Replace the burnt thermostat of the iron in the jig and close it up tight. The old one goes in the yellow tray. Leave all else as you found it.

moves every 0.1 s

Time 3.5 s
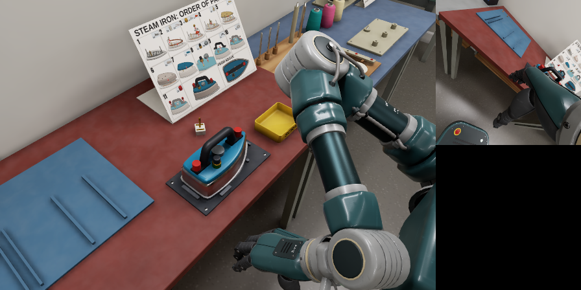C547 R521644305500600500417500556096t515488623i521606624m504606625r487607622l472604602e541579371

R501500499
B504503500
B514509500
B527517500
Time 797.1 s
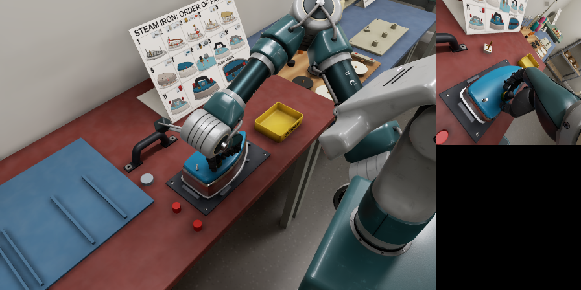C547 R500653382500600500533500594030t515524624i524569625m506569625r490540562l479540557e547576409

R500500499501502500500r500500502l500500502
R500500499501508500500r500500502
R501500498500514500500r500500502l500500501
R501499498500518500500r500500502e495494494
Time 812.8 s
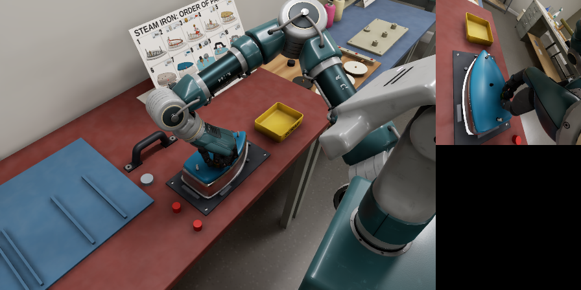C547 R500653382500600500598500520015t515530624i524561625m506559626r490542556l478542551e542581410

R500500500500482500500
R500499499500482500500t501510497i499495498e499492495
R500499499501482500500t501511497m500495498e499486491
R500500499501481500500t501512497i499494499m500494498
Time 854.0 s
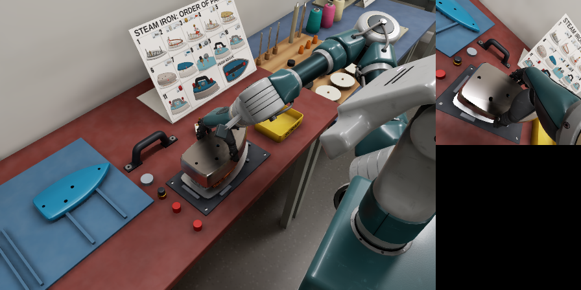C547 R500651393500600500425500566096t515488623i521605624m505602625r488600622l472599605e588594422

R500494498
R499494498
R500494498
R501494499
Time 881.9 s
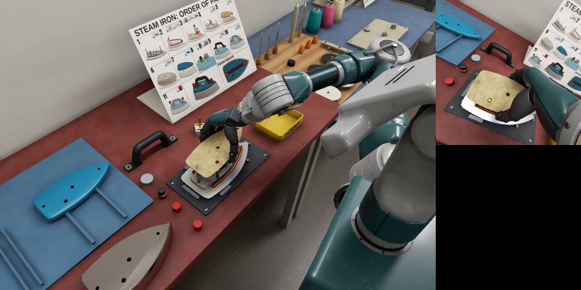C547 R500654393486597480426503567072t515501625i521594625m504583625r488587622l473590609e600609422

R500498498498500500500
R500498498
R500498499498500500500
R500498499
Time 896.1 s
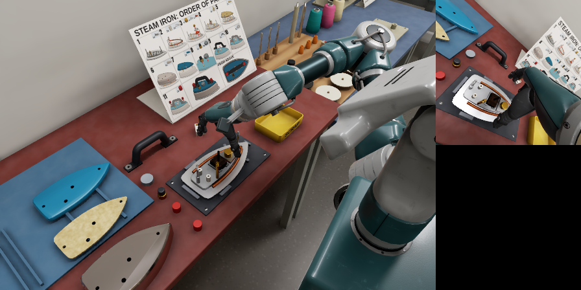C547 R501647393500600500425500567096t515488623i523606624m506606625r489544592l477550598e588600423

Rr501487465l502476455
Rr501499488l501497476
Rr501500498l500502493
R500500498t500503501i500493502m500496501r500501496l501501496
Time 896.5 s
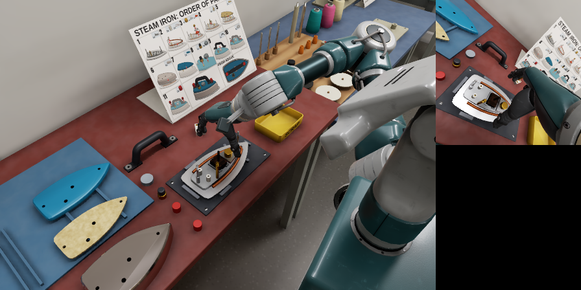C547 R501647393500600500425500567096t515488623i524605624m506606625r490540569l478539562e588600423

R500502499t500508501i500486501m500491500
R499504500t500512501i500484501m500488500
R499505500t500512500i500488500m500488500
R500505499t500512500i500489500m500488500
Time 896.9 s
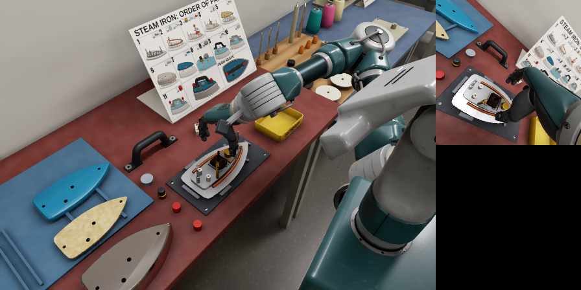C547 R500649393500600500425500567073t515502624i524587625m506592625r490540566l479540559e588601424

R500505499t500513500i500495500m500488500
R500505499t500507500i500495500m500495500e502499499
R500505499t500505500m500495500
R500504499500500500500t500501500i500498500m500499500
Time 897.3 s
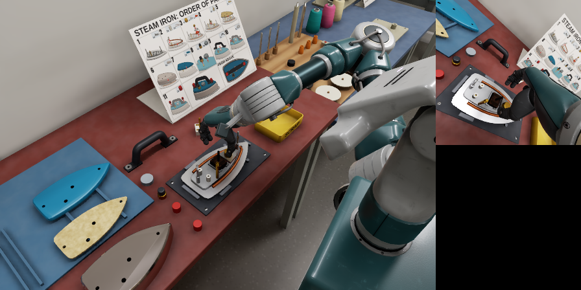C547 R500651393500600500425500567055t515511624i524581625m506582625r490540566l479540559e588601424

R500505499t500506500i500497500m500496500r500500498l500500499
R500505499t500501500i500499500m500499500r500500499l500499500
R500505499t500505500i500498500m500497500
R500505498t500499500i500501500m501500500r500500501l500500501
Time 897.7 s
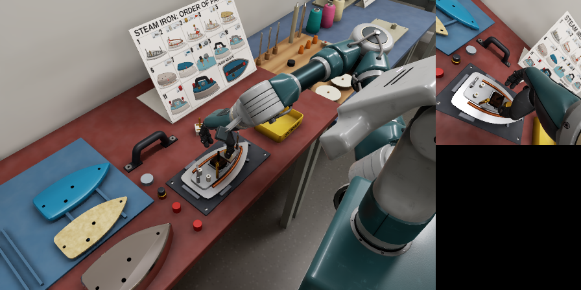C547 R500654394500600500425500567049t515515624i524579625m506580625r490540565l479539559e588602424

R500505498
R500505499m500501500
R500505499
R500505499
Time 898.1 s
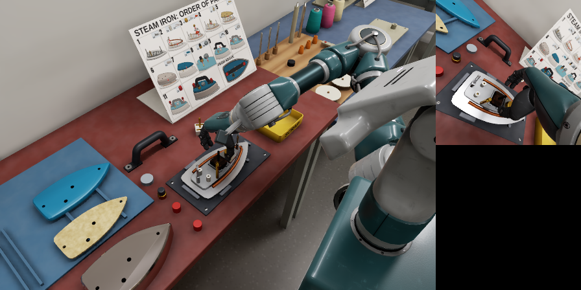C547 R500656394500600500425500567052t515514624i524580625m506581625r490540566l478539560e588603424

R500505499
R500505499
R500505499
R500505498
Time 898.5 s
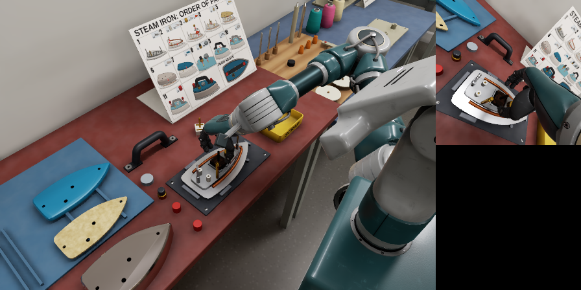C547 R500659394500600500425500567052t515514624i524580625m506581625r490540566l478539560e587604424

R500505498
R500506499
R500506499
R500505499
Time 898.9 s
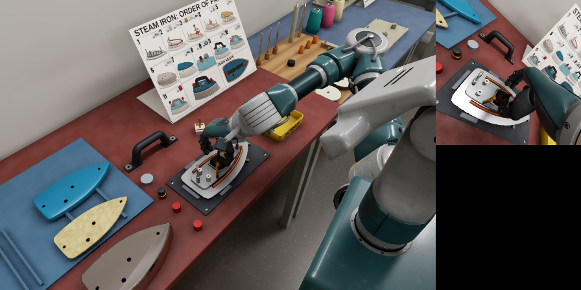C547 R500661394500600500425500567052t515514624i524580625m506581625r490540566l478539560e587605424

R500505498
R500506498
R501506499
R501505500
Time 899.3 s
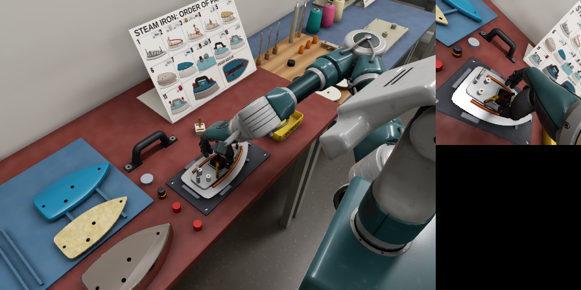C547 R500664394500600500425500567052t515514624i524580625m506581625r490540566l478539560e587606425

R501504499
R500503499
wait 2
Rt500501500i500499500m500499500
Rt500505500i500495500m500495500
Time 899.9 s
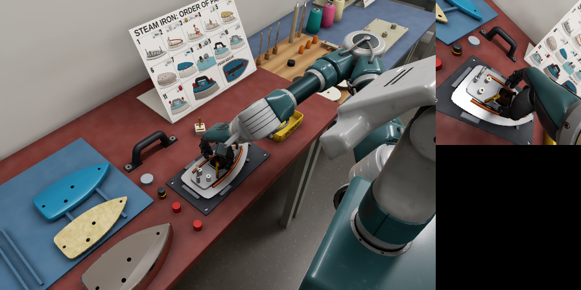C547 R500665394500600500425500567052t515514624i524580625m506581625r490540566l478539560e587607425

hold
Rt500505500i500495500m500495500
Rt500504500i500495500m500495500
Rt500504500i500495500m500495500
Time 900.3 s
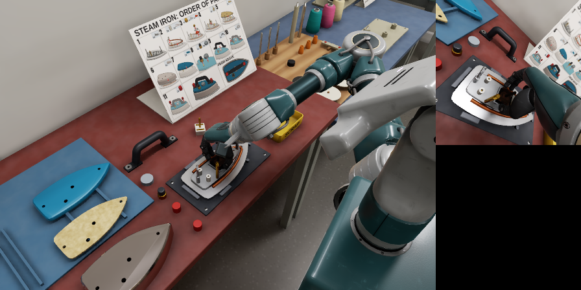C547 R500665394500600500425500567040t515519624i524573625m506574625r490540566l478539560e587607425

Rt500499500i500495500m500495500
Ri500495500m500495500
Ri500495500m500495500
Ri500495500m500495500
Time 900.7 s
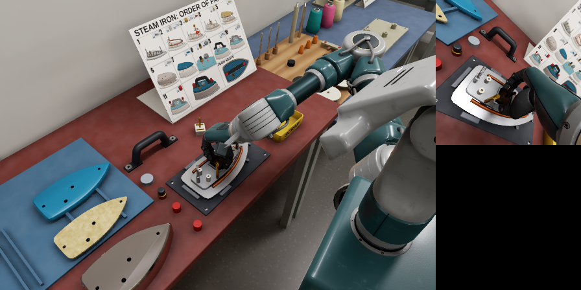C547 R500665394500600500425500567035t515518625i524567625m506568625r490540566l478539560e587607425

Ri500499500m500495500
Rt500503500i500499500m500499500
Rt501511499i499495499m500496498r500500499l500500499
Rt501519497i499492498m500493497r500500497l501500497
Rt501522495i499489497m499489496
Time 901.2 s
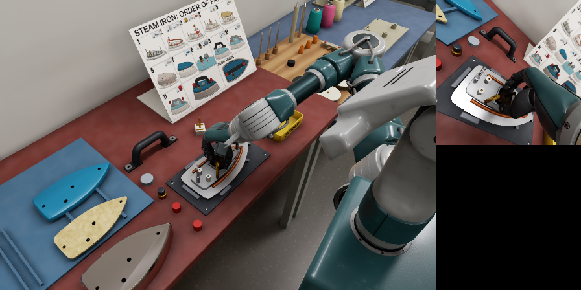C547 R500665394500600500425500567031t515520625i524566626m506567626r490540564l479539558e587607425

Rr500500497l501501497
Rt502521495i498487496m499487495r500500497
Rr500500497l500500498
Rr500500497l500500498
hold
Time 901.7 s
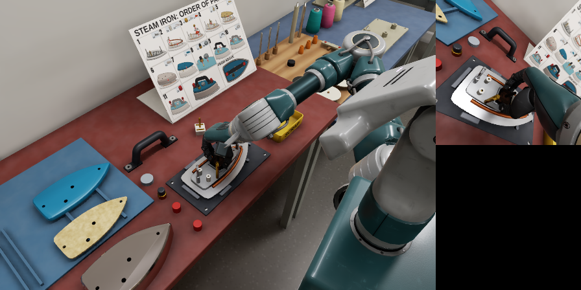C547 R500665394500600500425500567031t515520624i524566626m506566626r490540560l479540554e587607425

Rr500501497l500501498
hold
hold
R500499498r500501498l500501498
R500498498
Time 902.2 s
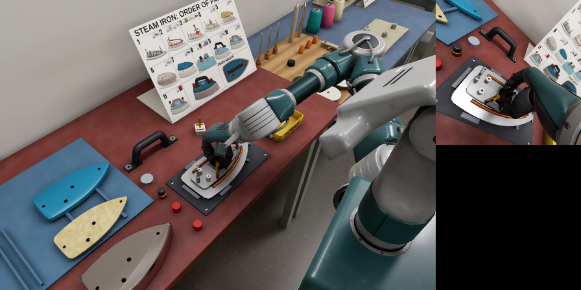C547 R500665394500600500425500567031t515520624i524566626m506567626r490541557l478541552e586606425

R500497498
R500496498m500487495r500502499
hold
R500497499
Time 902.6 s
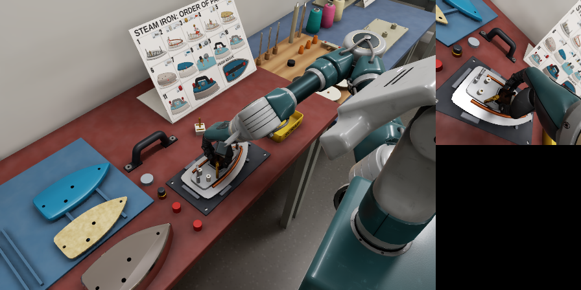C547 R500664394500600500425500567031t515520625i523565626m506565625r490543556l478542551e586606425

hold
R500497498
R501497498
hold
